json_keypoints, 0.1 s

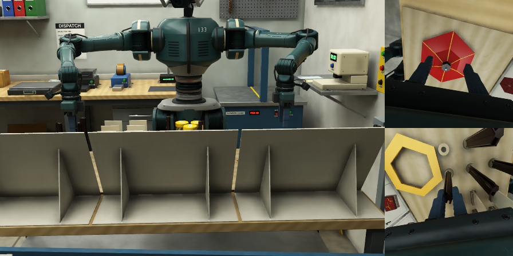R 504 -429 162, 0 -1 -100, -100 -1 0, 15. L 450 358 171, 0 0 -100, 100 -1 0, 62. Base. Camera 2002 -12 597, -96 1 -28, 2 100 -1
{"right": {"points": [504.3, -428.5, 282.1, 521.4, -429.0, 162.0, 486.1, -429.3, 162.2]}, "left": {"points": [450.1, 357.7, 291.1, 491.0, 357.6, 171.0, 408.5, 358.2, 171.2]}, "base": [0.0, 0.0, 0.000]}

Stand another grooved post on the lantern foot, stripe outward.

{"right": {"points": [504.4, -428.5, 291.1, 513.9, -429.1, 171.0, 493.6, -429.3, 171.1]}, "base": [-0.1, 0.2, 0.000]}
